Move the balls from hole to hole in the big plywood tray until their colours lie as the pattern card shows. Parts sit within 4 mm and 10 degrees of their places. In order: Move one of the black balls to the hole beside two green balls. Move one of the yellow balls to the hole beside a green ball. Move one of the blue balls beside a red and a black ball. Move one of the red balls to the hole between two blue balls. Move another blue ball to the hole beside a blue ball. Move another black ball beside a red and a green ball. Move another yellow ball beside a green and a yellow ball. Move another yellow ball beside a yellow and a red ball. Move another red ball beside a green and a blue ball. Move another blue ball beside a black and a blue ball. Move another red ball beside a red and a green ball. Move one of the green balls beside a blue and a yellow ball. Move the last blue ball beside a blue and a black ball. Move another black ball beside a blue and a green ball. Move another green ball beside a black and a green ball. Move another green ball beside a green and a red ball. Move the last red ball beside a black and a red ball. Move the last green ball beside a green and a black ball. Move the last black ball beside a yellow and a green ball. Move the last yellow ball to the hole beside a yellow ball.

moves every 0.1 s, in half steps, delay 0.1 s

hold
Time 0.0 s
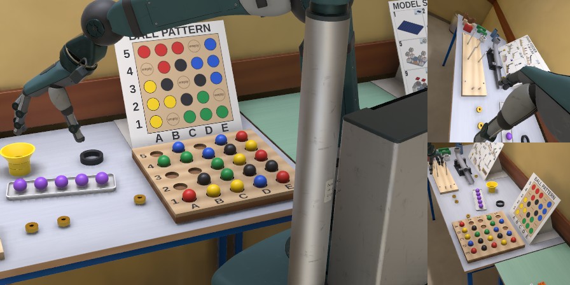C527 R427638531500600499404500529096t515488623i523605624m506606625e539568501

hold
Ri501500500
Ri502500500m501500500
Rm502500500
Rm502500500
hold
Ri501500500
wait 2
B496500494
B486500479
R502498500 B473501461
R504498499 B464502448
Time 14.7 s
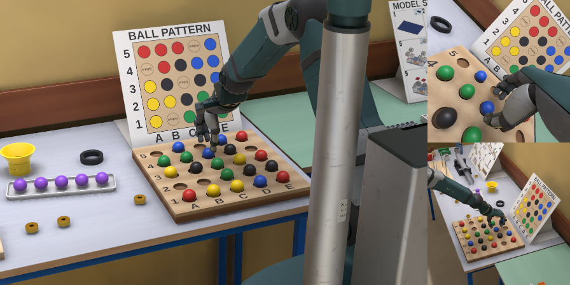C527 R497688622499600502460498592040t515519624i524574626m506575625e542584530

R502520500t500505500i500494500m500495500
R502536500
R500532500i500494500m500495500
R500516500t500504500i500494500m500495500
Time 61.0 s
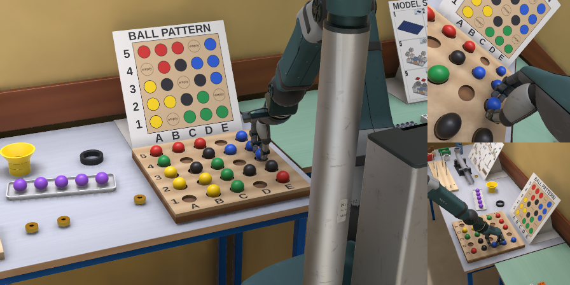C527 R529693619500600502478498598024t515527624i524565625m507566625e552580528

hold
hold
R500500500t500504499i500498499m500498499
Rt500501500i500499500m500499500
Rt500498500i500502500m500502500
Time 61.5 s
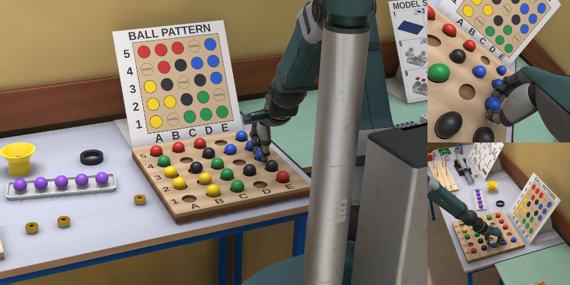C527 R529693619500600503478497598024t515527625i524565625m507566625e552581528

R500496500t500496500i500504500m500505500
R500484500t500492500i500510500m500509500
R497472496500500500500t500494500i500508500m500507500
R489468476500498500500m500504500
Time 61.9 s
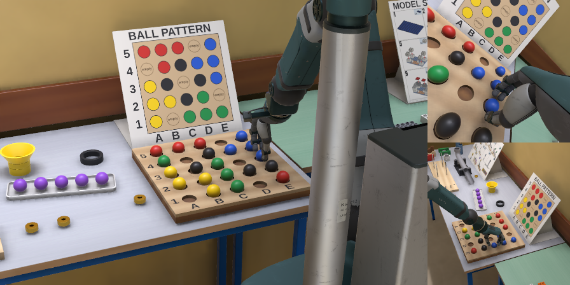C527 R529691619500600503478497598036t515521625i524572626m507573625e553580527

R480468451500494500500i499501500
R472480432500490500500
R470494428500490500500
R475506444498492500500
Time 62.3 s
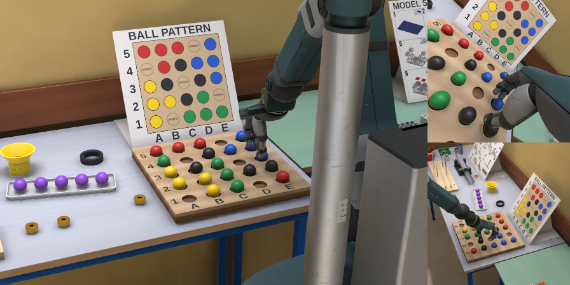C527 R524686608499600503473497596041t515519625i524575626m507575625e553575518

R483512463498494500500
R490512480
R495504493
hold
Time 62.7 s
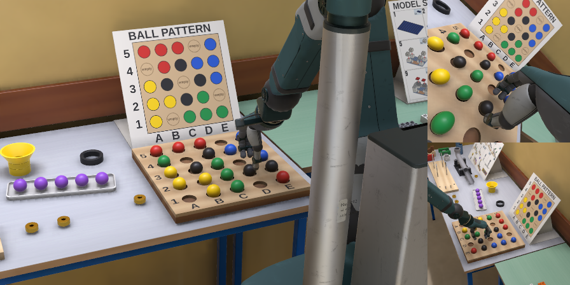C527 R521688601499600503470497595041t515519625i524575626m507575625e553573514

hold
R500520500t500506500i500495500m500495500
R500536500
R500532500t500506500i500495500m500495500
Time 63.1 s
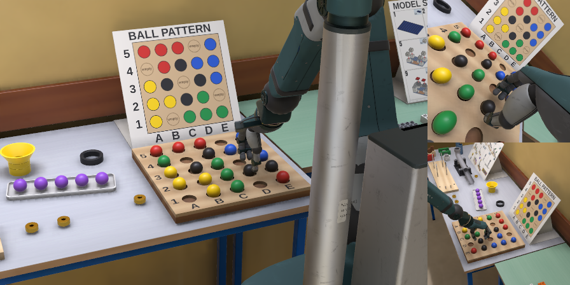C527 R521690601499600502470498595036t515521625i524572626m507572625e552574515

R500516500t500505500i500494500m500495500
Rt500505500i500495500m500495500
Rt500505500i500494500m500495500
Rt500501500i500499500m500499500
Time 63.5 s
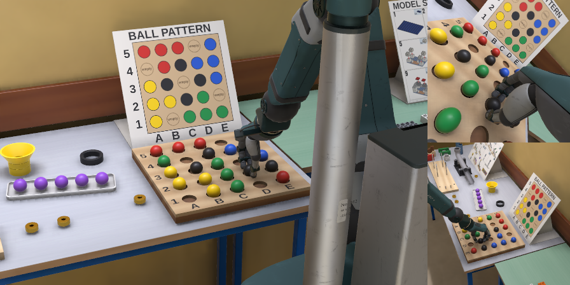C527 R521693601499600502470497595026t515526625i524567626m507567626e551575518

Rt501505498i500497499m500498499
Rt501508498
R500496500
R500484502t501508498i499495499m500496499
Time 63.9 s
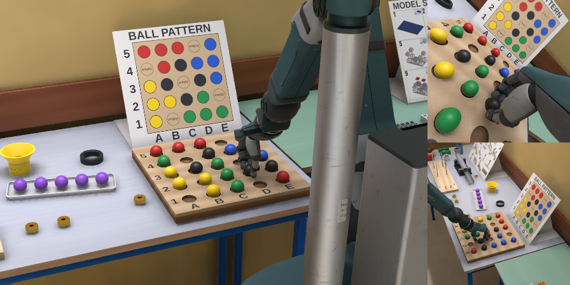C527 R521693601499600502470498595024t515527624i524566626m507566625e551575518

R497472507
R489466527500498500500
R479470547
R477496558
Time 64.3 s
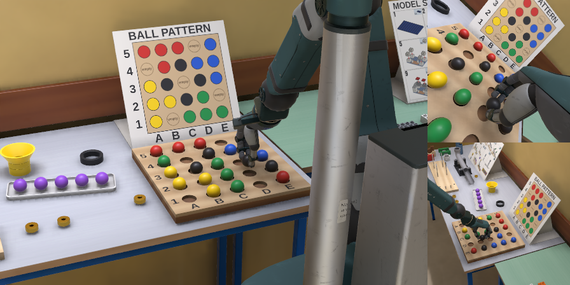C527 R519687605499600503469497595024t515527624i524566626m507566625e552574516

R478524553
R486534533
R496528511
R500516500
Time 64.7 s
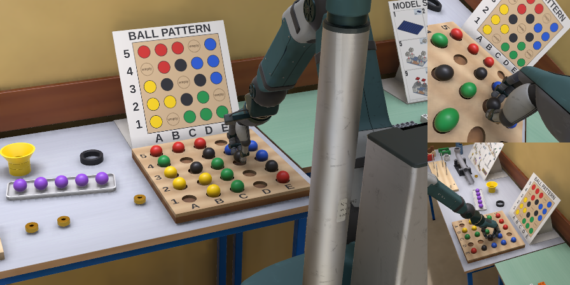C527 R516692614499600502469498595024t515527624i524566626m507566625e549579525

hold
hold
hold
Rt500506499i500497499m500497499
R500502500t500502500i500499500m500499500
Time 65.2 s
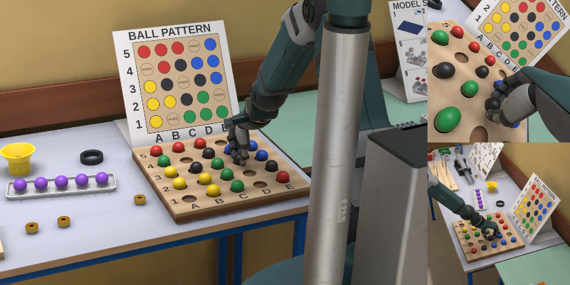C527 R516693614499600502469497595024t515527624i524566626m507566625e548580526

R500500500t500499500i500501500m500501500
R500496500t500497500i500503500m500503500
R500486500t500495500i500505500m500505500
R498478498t500492500i500509500m500508500
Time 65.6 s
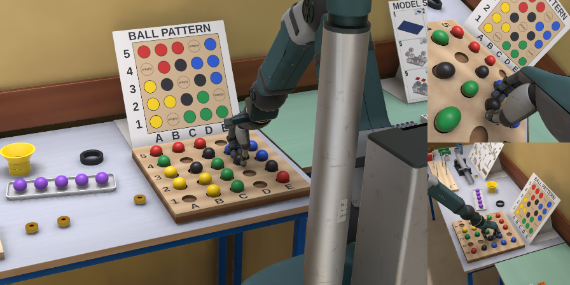C527 R516693614499600502469497595027t515525625i524567626m507567626e548580526

R484470493500496500500t500495500i500506500m500506500
R469466488500492500500
R455478480500490500500
R447492480500488500500
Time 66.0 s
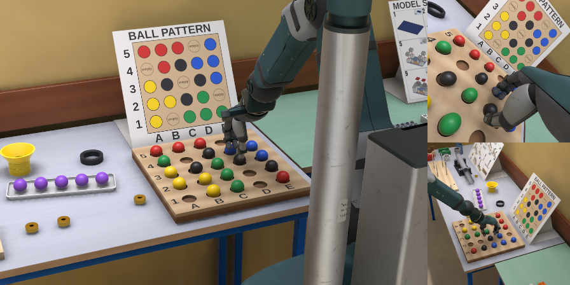C527 R512687613499600502467497594041t515519625i524574626m507574626e548578522

R454504483500490500500
R469510488500494500500
R484508491
hold
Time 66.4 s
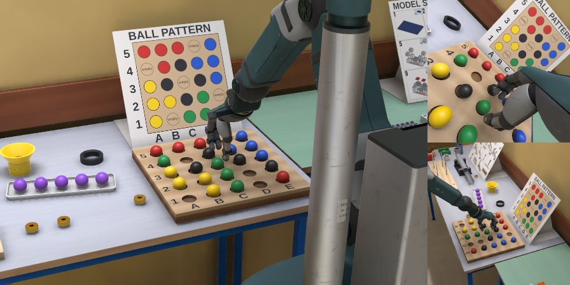C527 R504687609499600503460497592041t515519624i524574626m507575626e546578521

R498500498500500500500
hold
R498504500t501506500i500494500m499494500
R500520500
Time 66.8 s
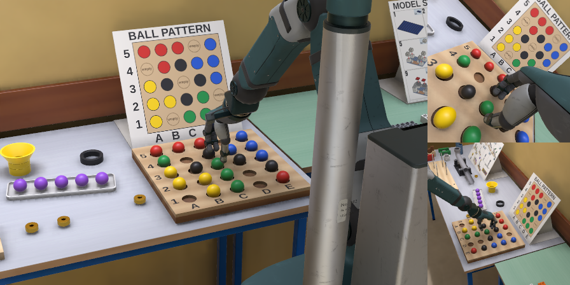C527 R503688609499600502460497591041t515519624i524574626m507575626e545578521

R500534500t500506500i500494500m500494500
R500530500t500505500i500494500m500494500
R500516500t500504500i500494500m500494500
R500506500t500504500i500493500m500494500
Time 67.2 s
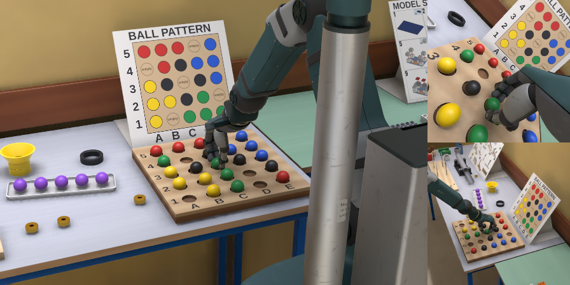C527 R503693609499600502460497591026t515526625i524566626m506567626e544580524

Rt500502499i499498499m500499499
Rt501507498i499497498m500498498
Rt501509498i499498499
R500500500i500497499m500497499
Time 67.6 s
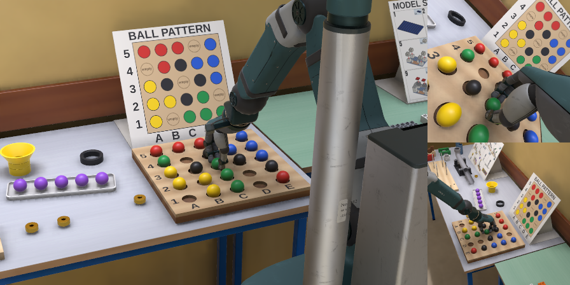C527 R503693609499600502460497591024t515526624i524565625m506565625e544580525

R500496500
R500486500i499495499
R504474499
R517460493500502500500
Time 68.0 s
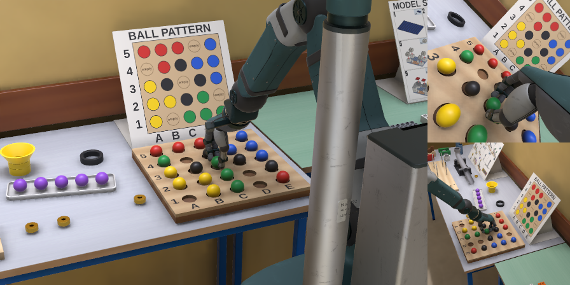C527 R503691609499600502460497591024t515527624i524565626m506565625e544580524

R536454485500506500500
R562470474500510500500
R579494468500512500500
R568522474500512500500
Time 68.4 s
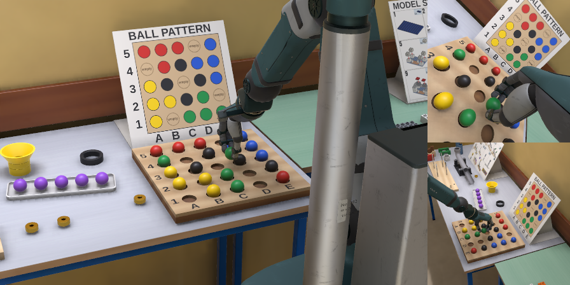C527 R512684604499600503465497594024t515527624i524565626m506565625e549575516

R548542483498508498500
R525542491498504498500
R510530498
R504514501
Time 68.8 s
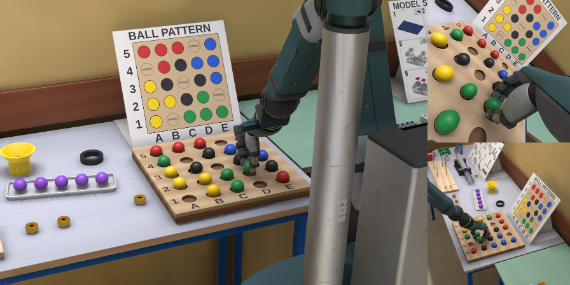C527 R521692601499600502470498595024t515527624i524565626m506565625e552575516

R502506500
hold
hold
R500500502t500505499i500497499m500498499
Rt500502500i500499500m500499500
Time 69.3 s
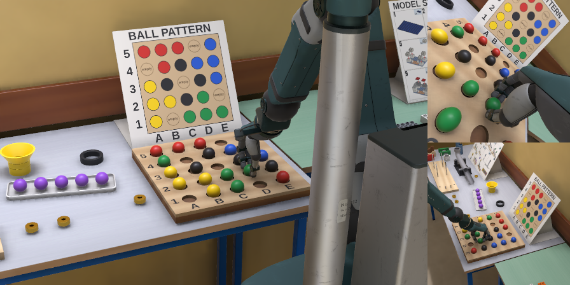C527 R521693601499600502470498595024t515527624i524565626m506565625e551575518

Rt500499500i500501500m500501500
R500496500t500497500i500503500m500503500
R500488500t500495500i500505500m500505500
R498478498t500492500i500509500m500508500
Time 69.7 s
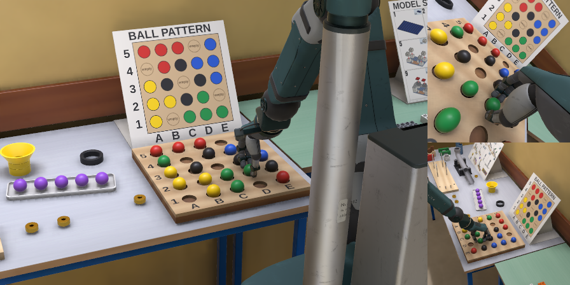C527 R521693601499600502470498595028t515524625i524567626m506567625e551575518

R484470493500496500500t500495500
R469466488500492500500t500498500i499504500
R454478483500488500500
R447492480500488500500
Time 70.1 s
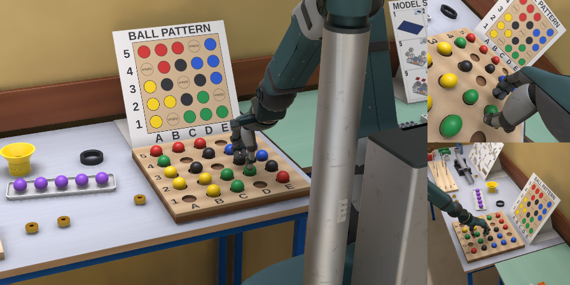C527 R517686599499600502466497594041t515519625i524575626m506574625e552573513

R455504480500490500500
R469510486500492500500
R482510491
R491504498
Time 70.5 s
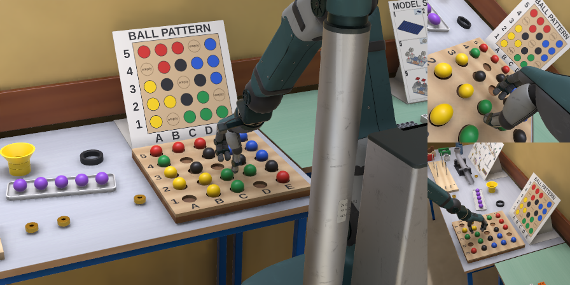C527 R509687596500600502459498591041t515519625i523575626m506574625e549573512

hold
hold
R500518500t500507500i500494500m500495500
R500536500
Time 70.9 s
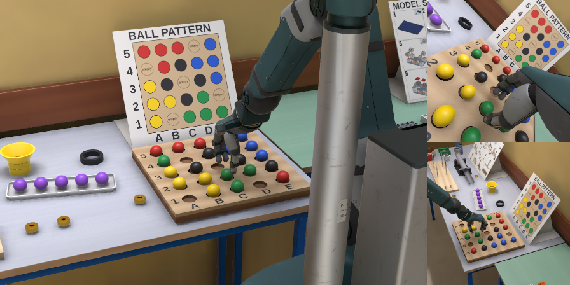C527 R508688596499600503459497591040t515519625i523574626m506574625e549573513

R500532500t500507500i500493500m500495500
R500516500t500506500i500493500m500495500
Rt500505500i500494500m500495500
R500502500t500500499i500498500m500495500
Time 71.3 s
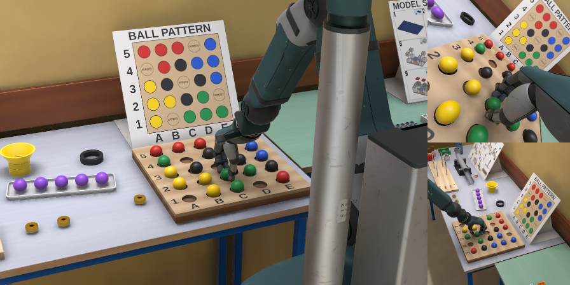C527 R508693596499600502459497591026t515527625i524567626m506568625e547575516

Rt500502499i500497499m500499500
Rt501507498i500495498m500498499
R500500500t501510498
R500496500
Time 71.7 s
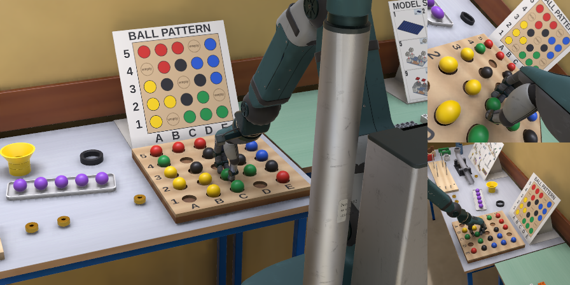C527 R508693596499600502459497591024t515526624i524565626m506566625e547575516

R500486500m500498499
R502474500t501508499i499495499
R517462493500504500500
R538454484500508500500
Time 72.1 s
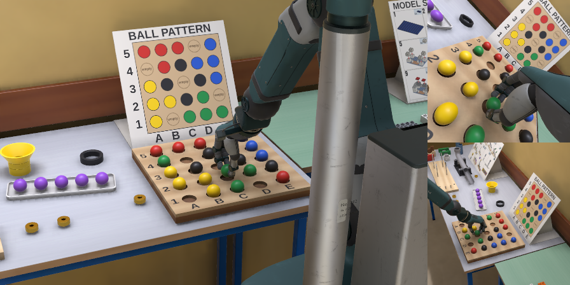C527 R509690595499600502459497591024t515527625i524566626m506566625e548574514

R562468474500512500500
R577494469500514500500
R568524474500512500500
R548542483500510498500
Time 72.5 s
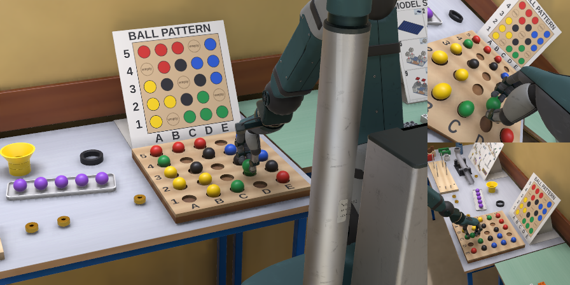C527 R522685590499600503468497595024t515527625i524566626m506566625e554570505

R527542491
R512530498
R504514501
hold
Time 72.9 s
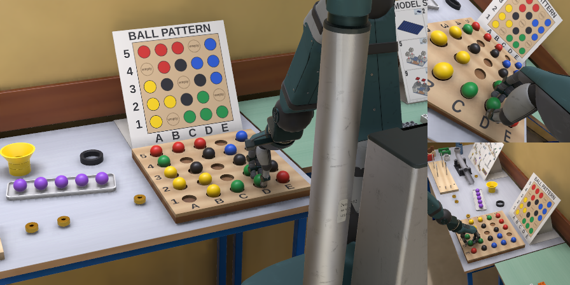C527 R526693588499600503471497596024t515527625i524566626m506566625e555571508

R500500500
hold
Rt501506498i499496499
R500502500t500502500i500499500m500499500
Rt500499500i500501500m500501500
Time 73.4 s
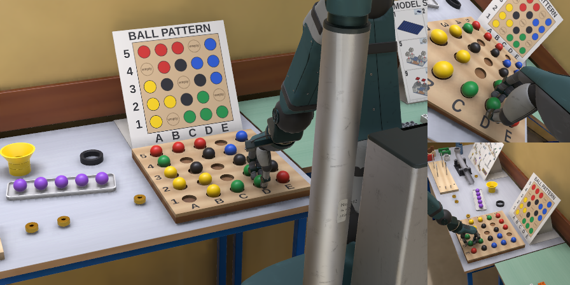C527 R526693588499600503471497596024t515527625i524566626m506566625e554571509

R500500500t500497500i500503500m500504500
R500496500t500495500i500505500m500506500
R500486500t500491500i500509500m500509500
R502476502t500494500i500507500m500505500
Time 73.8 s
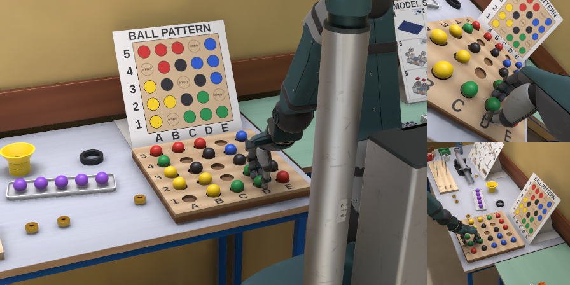C527 R526693588499600503471497596032t515523625i524570626m506571625e554571509

R516470507500504500500i500504500m500502500
R531468514500510500500t501500500i499500500
R545478520500514500500
R551492523500514500500
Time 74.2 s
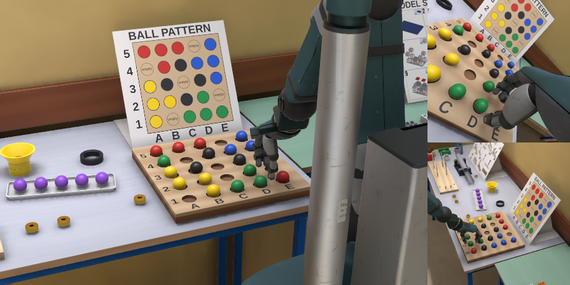C527 R531686590499600503475497597041t515519625i524575626m506575625e557570504

R547504519500512500500
R533510514500508500500
R518508507
hold
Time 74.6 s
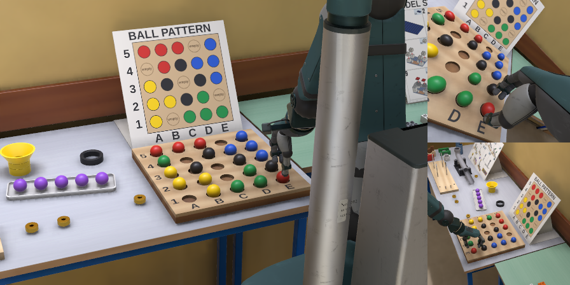C527 R539687593499600503483497598041t515519625i523574626m506575625e558570506

hold
hold
R502520500t500507500i500494500m500495500
R502536500
R500532502t500507500i500493500m500495500
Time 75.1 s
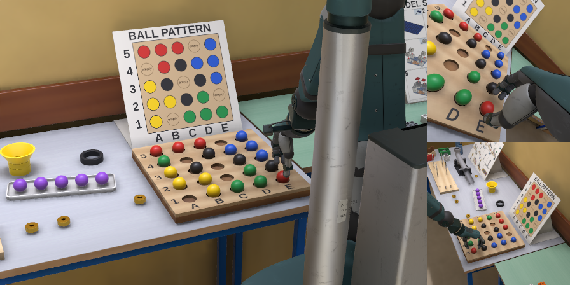C527 R539689593500600503483497598039t515520625i523573626m506574625e558571507

R500516500500500500500t500506500i500493500m500495500
Rt500506500i500493500m500495500
R500502500t500501499i500498499m500495500
Rt500503499i500496499m500499500
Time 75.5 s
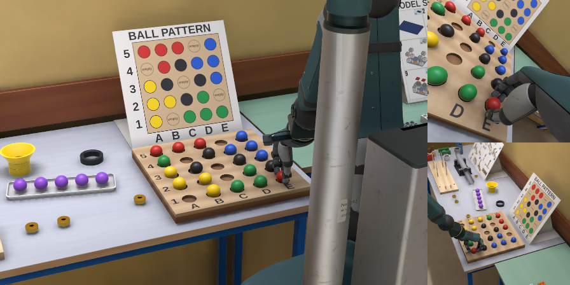C527 R539693593500600503483497598025t515527625i524566626m506567626e557572511

Rt500508498i500495499m500498499
R500500500t501511498i499494499
R500496500t501510498
R500486500t501509498m500497499
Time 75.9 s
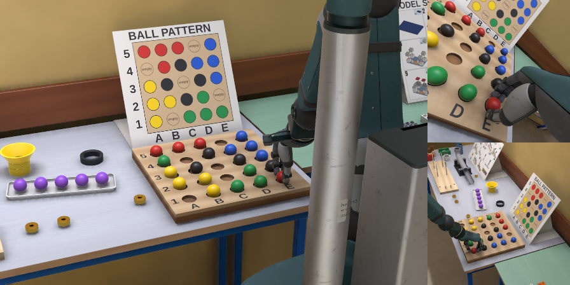C527 R539693594500600503483497598024t515527625i524565626m507566625e557572511

R496474501
R479460508500496500500
R455456519500490500500
R428468530500484500500
